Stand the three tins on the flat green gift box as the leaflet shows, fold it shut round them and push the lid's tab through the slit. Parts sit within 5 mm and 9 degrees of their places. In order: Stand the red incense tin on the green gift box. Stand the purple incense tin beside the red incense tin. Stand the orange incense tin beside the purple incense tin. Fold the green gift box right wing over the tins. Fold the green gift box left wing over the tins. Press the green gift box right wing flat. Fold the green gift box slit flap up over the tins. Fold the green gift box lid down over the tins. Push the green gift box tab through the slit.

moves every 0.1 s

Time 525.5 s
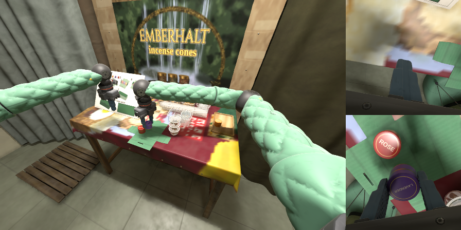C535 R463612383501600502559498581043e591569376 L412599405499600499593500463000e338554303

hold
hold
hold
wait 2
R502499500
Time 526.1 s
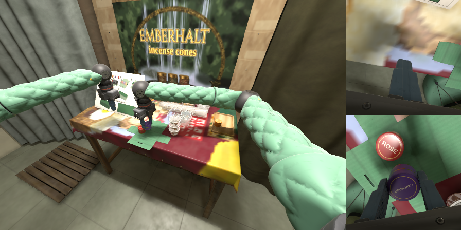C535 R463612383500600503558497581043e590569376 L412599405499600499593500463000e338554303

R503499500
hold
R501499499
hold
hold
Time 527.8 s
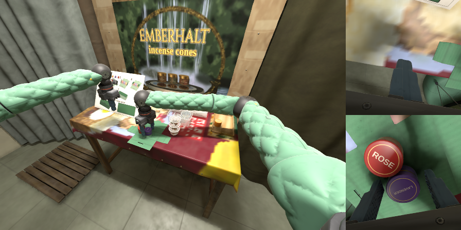C535 R462624384501600502558498581063e590576375 L412599405499600499593500463000e338554303

hold
hold
R501482499500500500505
R503465499e501485502
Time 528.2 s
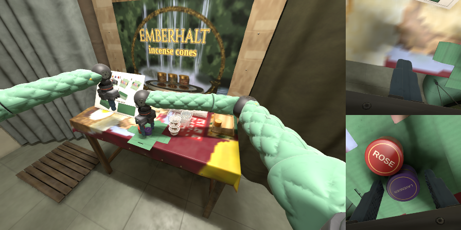C535 R462622383501600502558497581063e590575375 L412599405499600499593500463000e338554303

R511454500500502501500e507478501
R520454502500503500500
R531456506500504500500
R539461508500505500500
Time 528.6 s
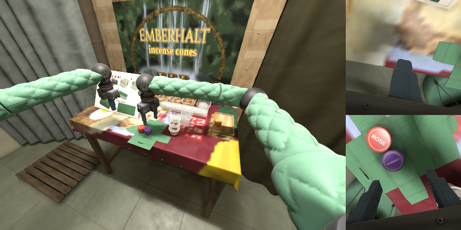C535 R470603385500600503561497579068e597565374 L412598405499600499593500463000e338554303

R546471508500506500500
R549479508500506500500
R552488508500506500500e542496483
R554494509500506500500e545497480
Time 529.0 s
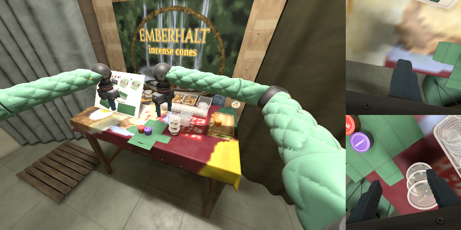C535 R490594389500600503568498573068e615561368 L412598405499600499593500463000e338554303

R555498509500506500500
R556500508500506499500
R557502509499506499500
R556505509499506500500
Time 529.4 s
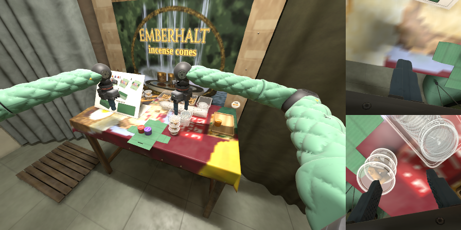C535 R513594393501600503574498567068e635561357 L412598405499600499593500463000e338554303

R554509509500506500500e538504472
R554512509501506500500e536503471
R552515509500505499500e531505473
R552517510500506499500e530507472
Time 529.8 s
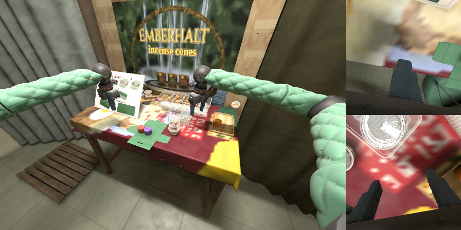C535 R536600398501600502580498561068e652562344 L412598405499600499593500463000e337554303

R549516509500506500500e525506474
R548517507500506500500e524505474
R548518508500506500500e523504474
R547516509501505500500
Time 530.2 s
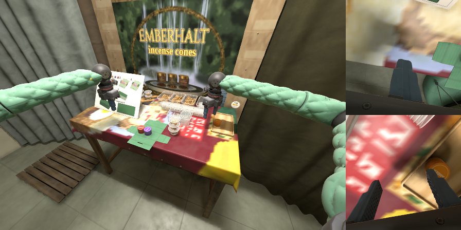C535 R555607401501600502584498554068e664564330 L412598405499600499593501463000e337555303

R541514508501504499500
R533513505500504499500
R518507502
hold
